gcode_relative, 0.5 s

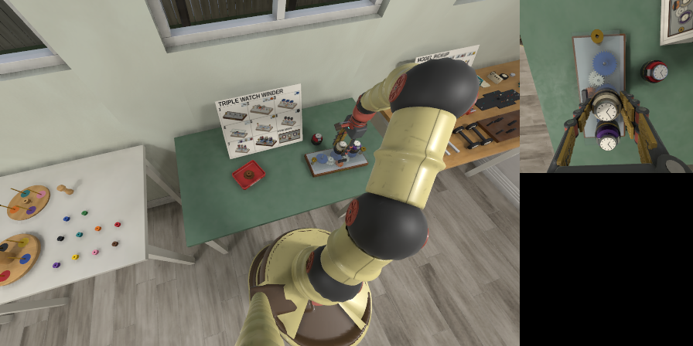R 559 -265 110, 0 0 -100, 99 14 0, 57. Base. Camera 42 182 887, 47 -4 -88, -9 -100 0

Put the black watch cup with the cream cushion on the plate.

G91 G1 X-0.3 Y-1.8 Z-3.9 A0.0 B0.0 C0.0 S50.7
